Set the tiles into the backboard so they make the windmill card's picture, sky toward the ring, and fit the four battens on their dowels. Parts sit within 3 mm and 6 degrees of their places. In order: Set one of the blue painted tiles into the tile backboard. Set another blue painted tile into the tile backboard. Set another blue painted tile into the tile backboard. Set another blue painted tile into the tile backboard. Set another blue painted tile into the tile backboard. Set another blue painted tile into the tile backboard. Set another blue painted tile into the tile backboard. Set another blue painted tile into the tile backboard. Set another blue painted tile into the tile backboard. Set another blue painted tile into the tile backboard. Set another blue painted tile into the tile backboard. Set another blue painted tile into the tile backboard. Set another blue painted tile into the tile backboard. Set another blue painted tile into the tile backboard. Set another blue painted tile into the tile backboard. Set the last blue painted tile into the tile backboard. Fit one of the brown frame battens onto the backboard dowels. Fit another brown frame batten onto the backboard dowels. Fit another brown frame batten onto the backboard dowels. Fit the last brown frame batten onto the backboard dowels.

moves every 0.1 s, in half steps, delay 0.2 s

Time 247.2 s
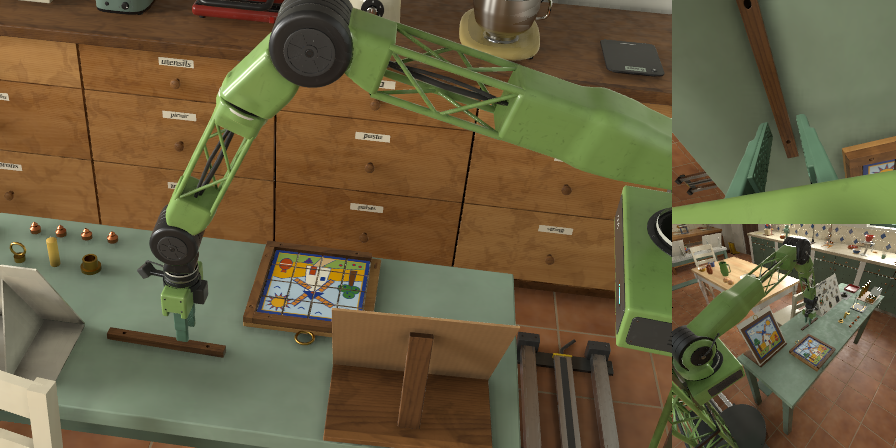C536 R444812573500600498517502598032e502649567

R500504500
hold
hold
R498510499
R497522498
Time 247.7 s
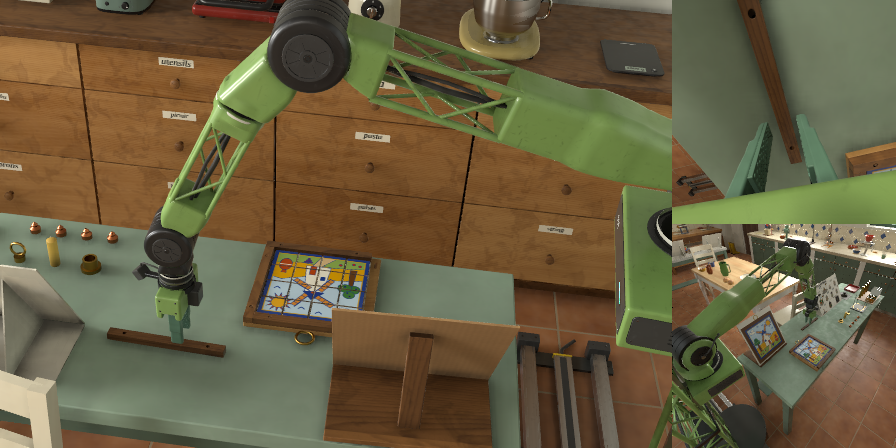C536 R443813573499600498517502598032e502649568

R497530498
R498528499
R500518500
R500508500
hold
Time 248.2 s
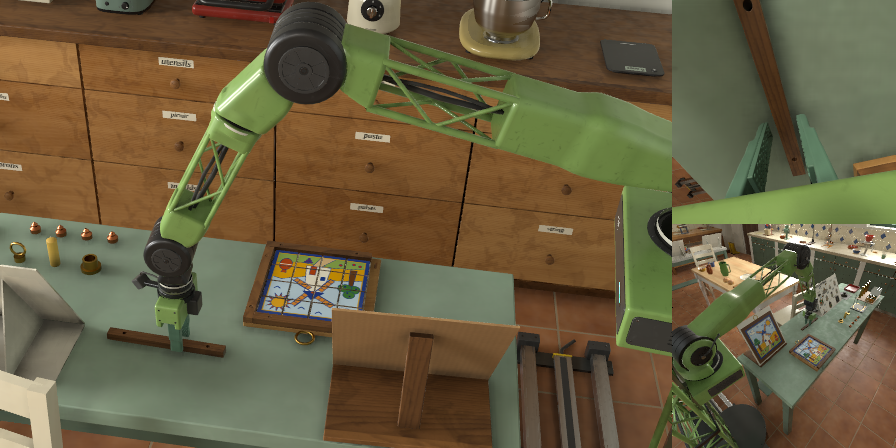C536 R443819573500600498517502598032e500655567

R500500500499500502477
hold
hold
hold
hold
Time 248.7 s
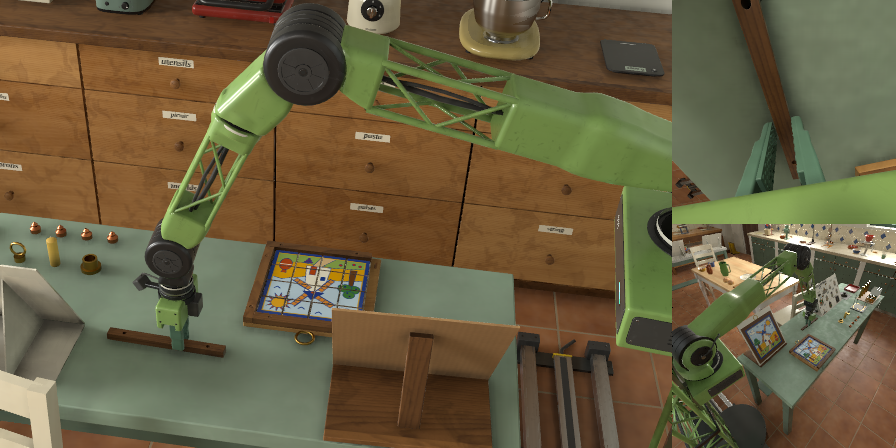C536 R443819573499600498517502598019e500655568

hold
R500498500
R500488500
R500476500
R500464500
R500460500
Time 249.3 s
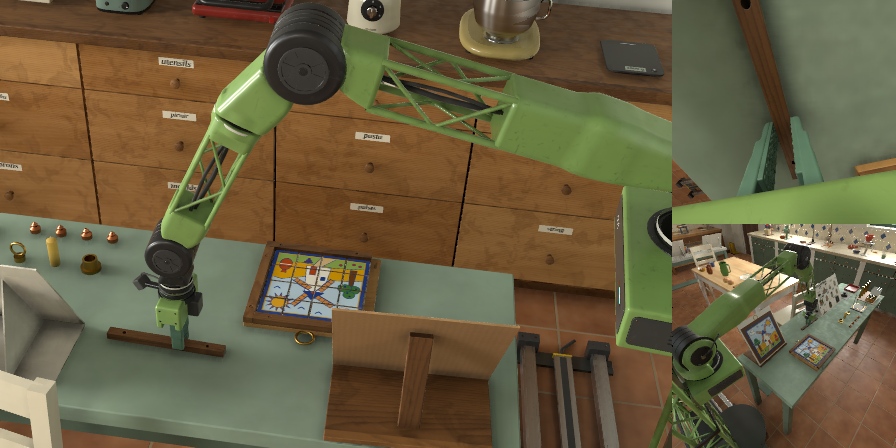C536 R443818573499600498517502598018e501653568

R498466499
R497478501
R500490500
R500498500
R500500500
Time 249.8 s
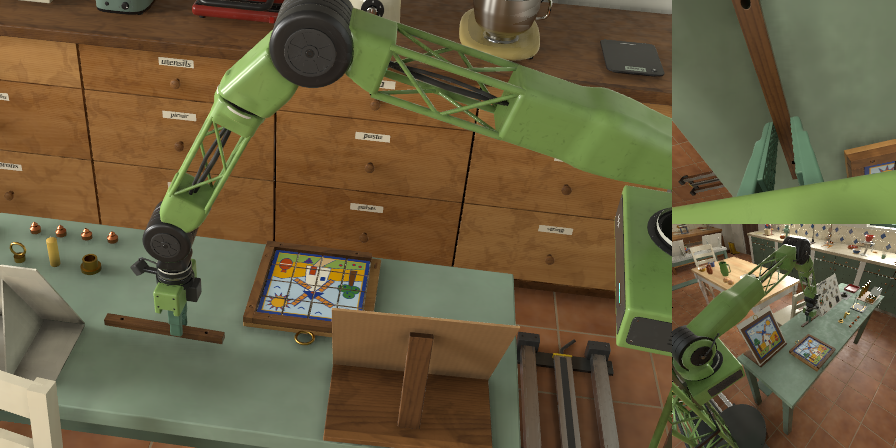C536 R442810573499600498517502598018e502647567

hold
R502500501
R507500504500498500500
R516500508500492500500
R539500521500480500500
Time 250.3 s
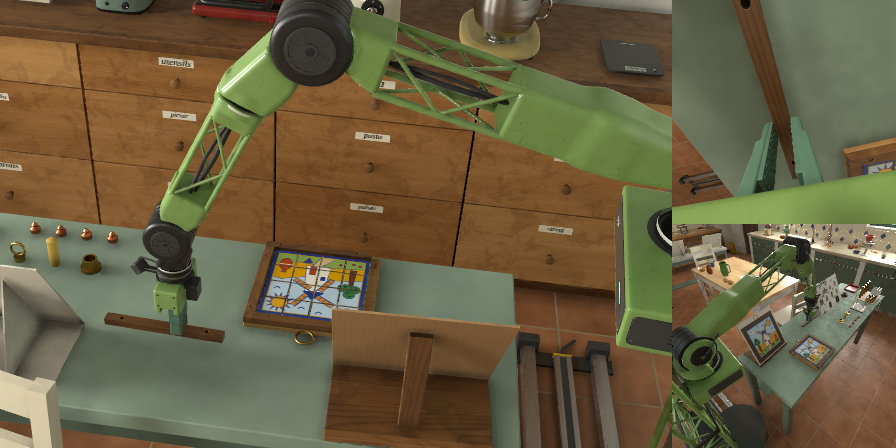C536 R443810573499600498517502599018e503647568

R563498535500470500500
R584498547500460500500
R597498553500454500500
R603500555501452498500
R606502554501450498500
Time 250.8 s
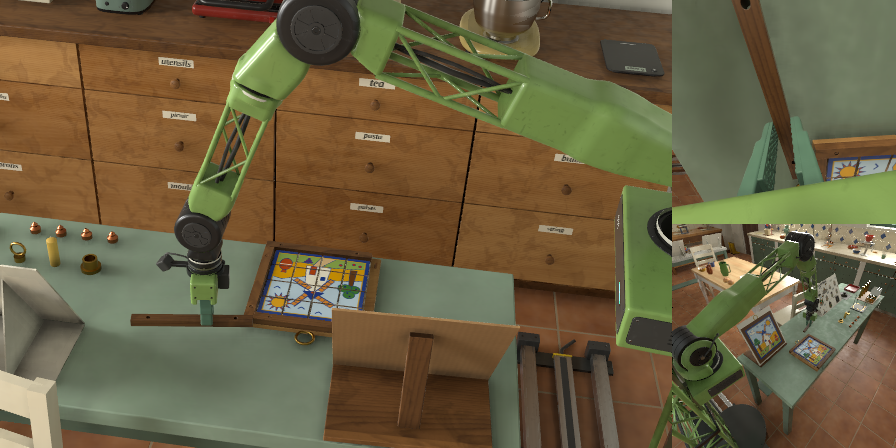C536 R461810583499600497486502599018e506639576

R604502550501450498500
R602502549500452500500
R601500551500452500500
R596500550501454498500
R575498538501464498500
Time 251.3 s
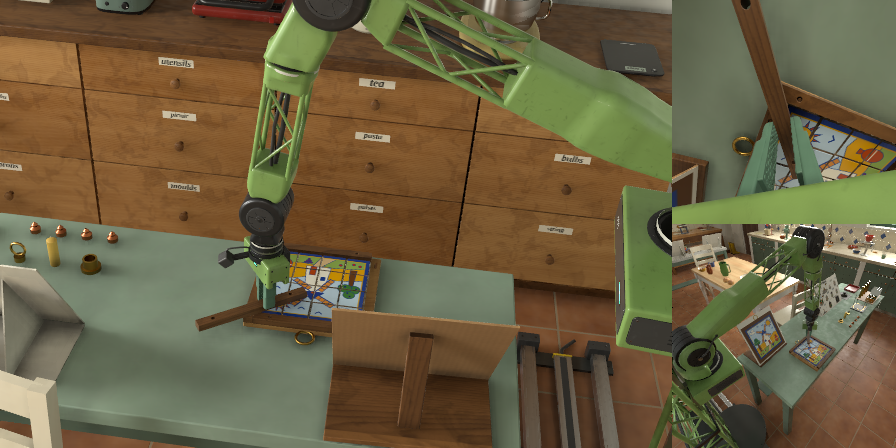C536 R489810597500600498444502583018e512632591

R554498524498474499500
R543498519498478499500
R540500519498480499500
R545498523500480500500
R565498532500470500500
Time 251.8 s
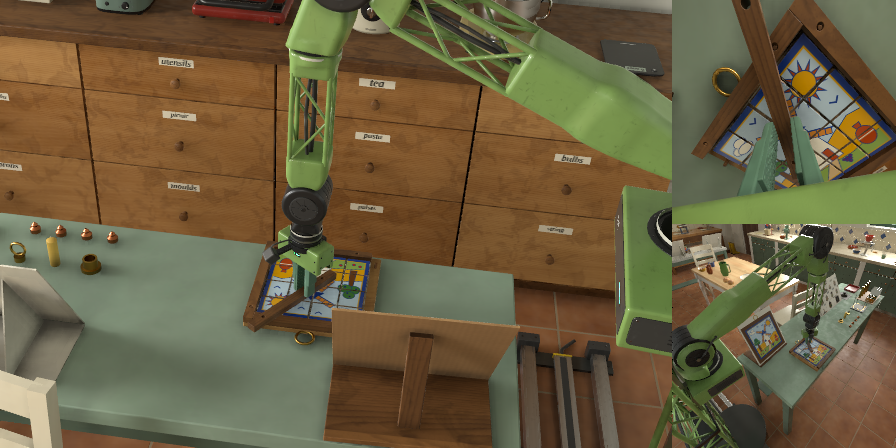C536 R505810604501600498424502565018e516630601

R588500545501458498500
R600500552503452499500
R606500554503446499500
R600502552500452500500
R579506541498462499500
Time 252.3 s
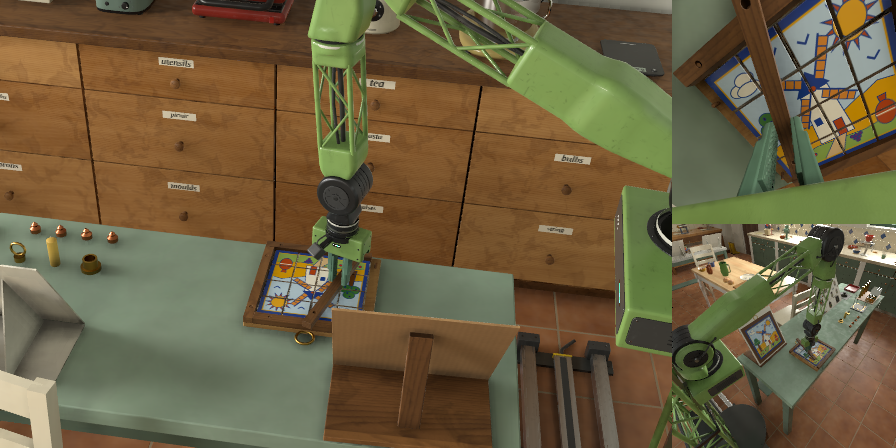C536 R527810616501600499405502532018e522630618

R548506525501476498500
R527504513501488498500
R511504505
R503506502500498500500
R500504500
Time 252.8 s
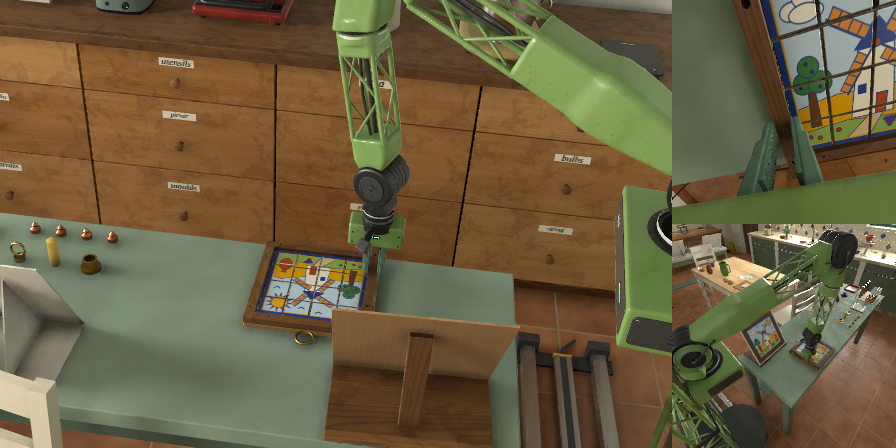C536 R539811622502600499401502513018e527632629

R500502500
hold
hold
hold
R502504501
R503508499
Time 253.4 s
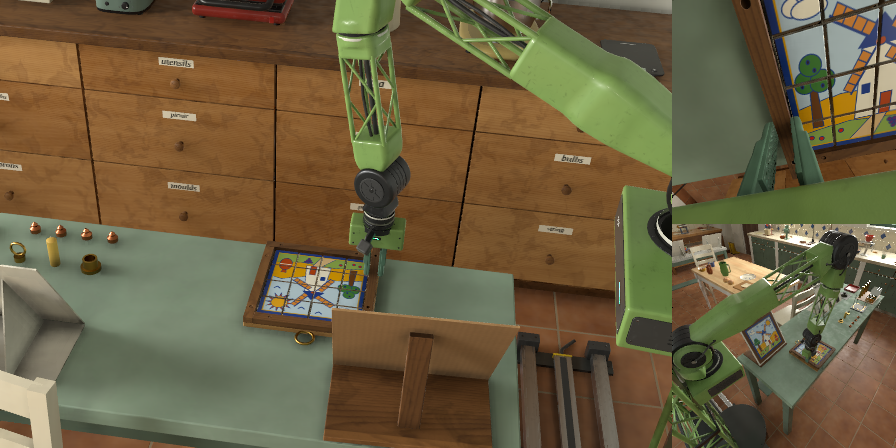C536 R539812623502600499401502513018e527632629

R503508499
R500508500
R500508500
R500510500
R500512500
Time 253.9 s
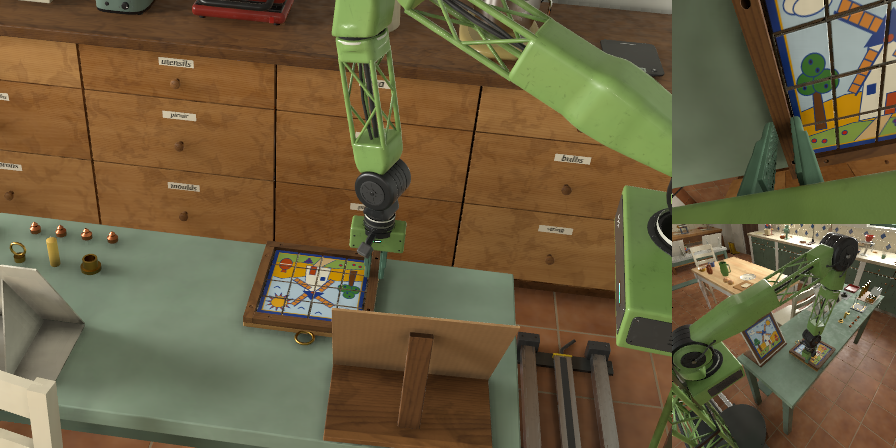C536 R540814623502600499401502513018e526635630

R502512501
R502510501
R500506500
R500504500
hold
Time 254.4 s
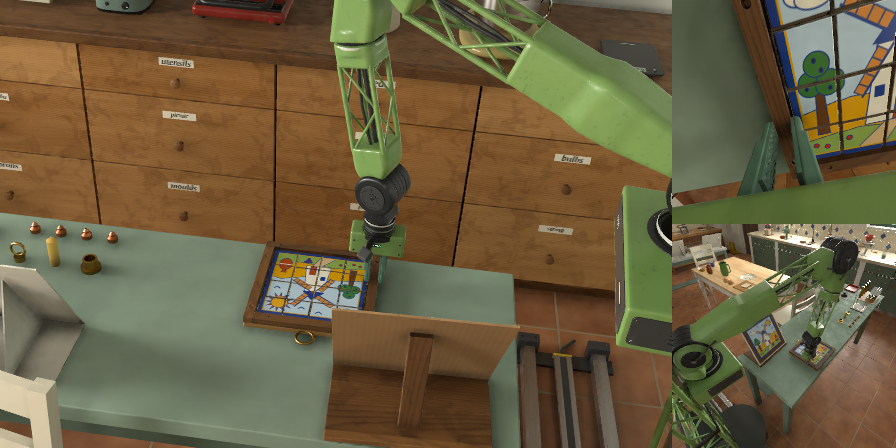C536 R540817623502600499401502513018e525638630

hold
R500502500500500500515
R500502500500500500506
hold
R500498500
hold
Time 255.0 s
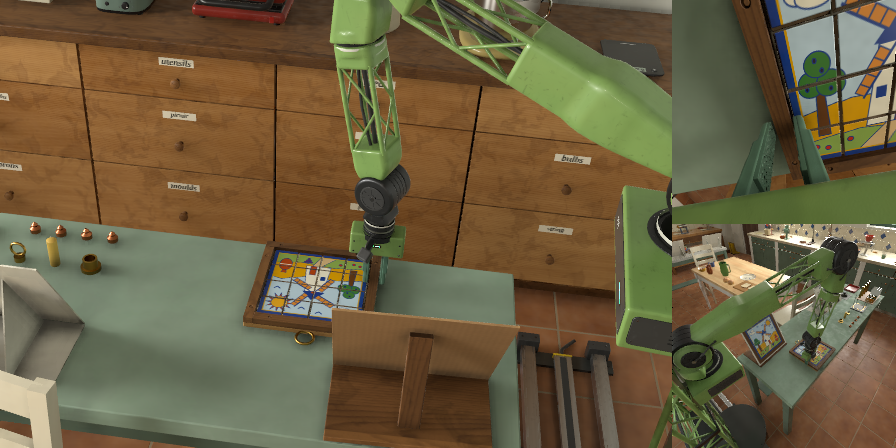C536 R540817623502600499401502513024e525638631

hold
hold
R500494500
R500484500
R496462502
R488442507500500500540
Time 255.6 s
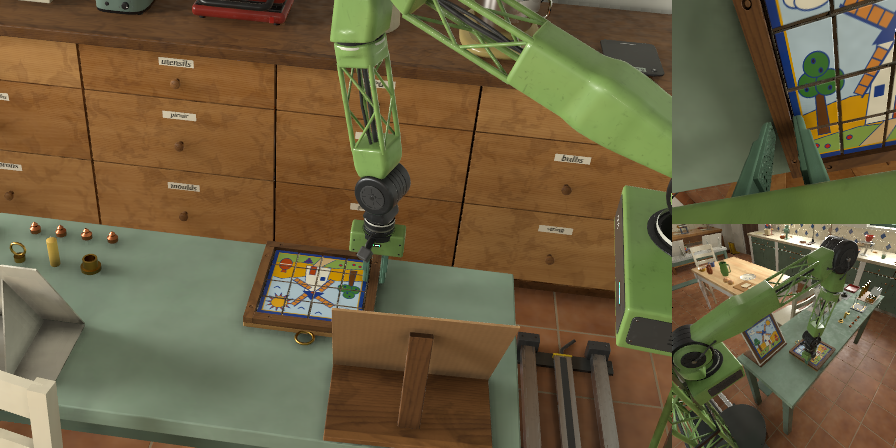C536 R540815623502600499401502513024e526636630

R473422518500500500540
R458412530500500500540
R442410543500500500540
R429414551500500500533
R420422555
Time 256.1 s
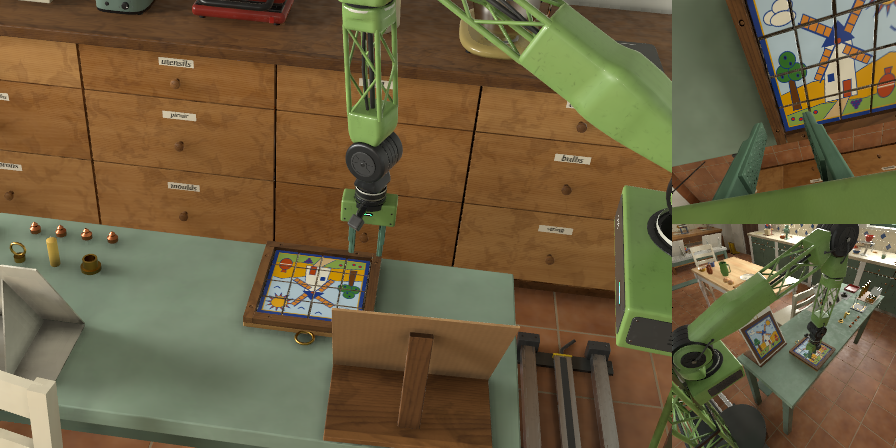C536 R531795629502600499401502513062e535615626

R416430554
R433450542
R461474527
R482490512
hold
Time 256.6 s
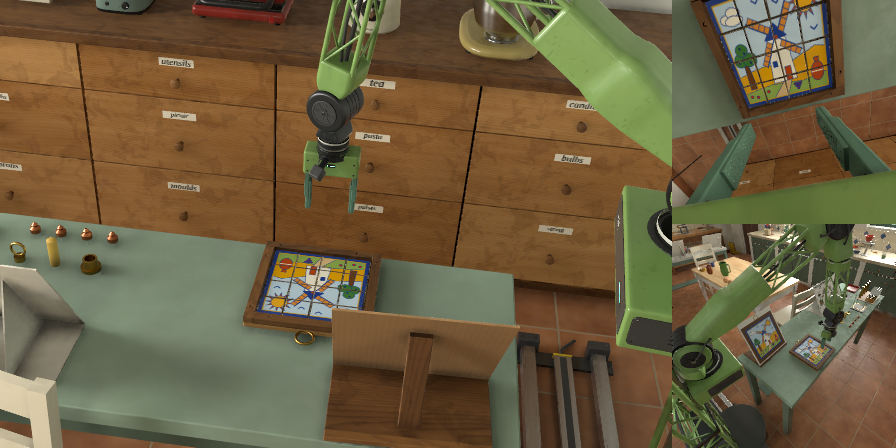C536 R513779641502600499401502513080e541604624

hold
R500502500
hold
hold
hold
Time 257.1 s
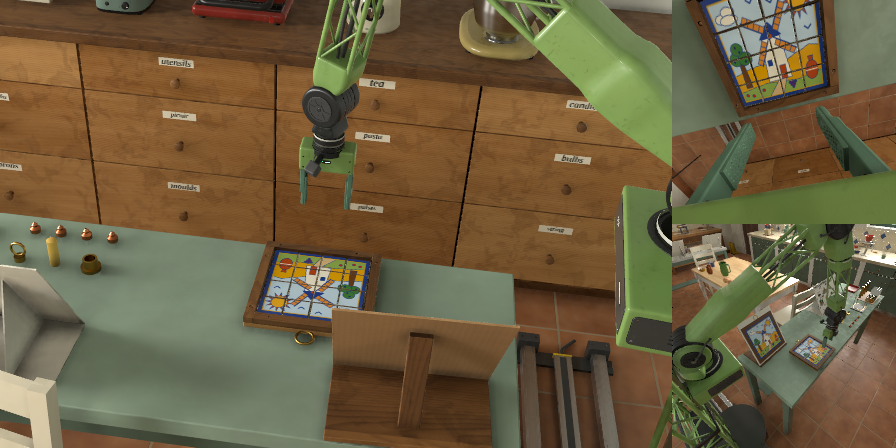C536 R512779641502600499401502513080e541604624

hold
hold
hold
hold
hold
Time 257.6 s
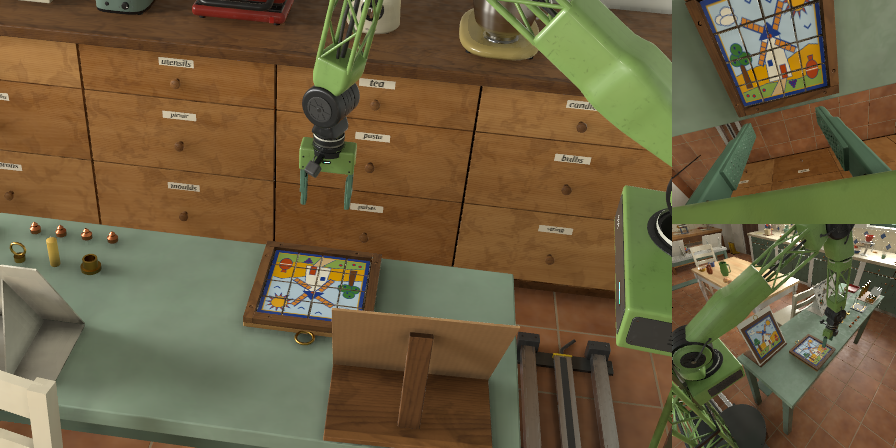C536 R513779641502600499401502513080e541604624

hold
hold
hold
hold
hold
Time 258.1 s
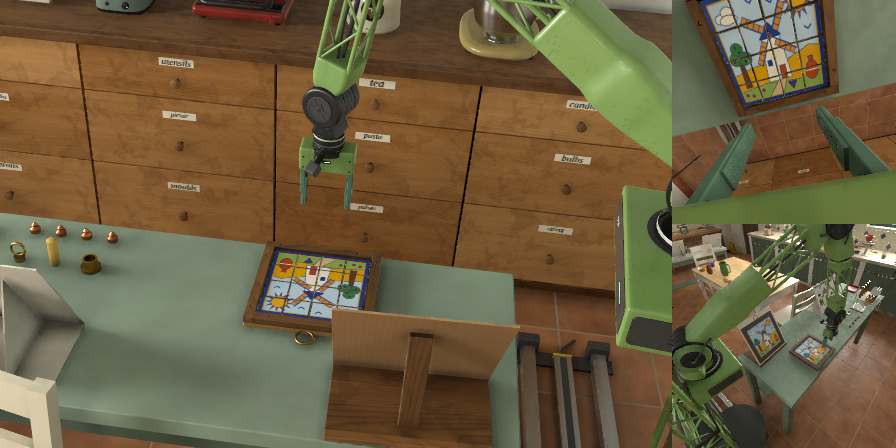C536 R513779641502600499401502513080e541604624

done
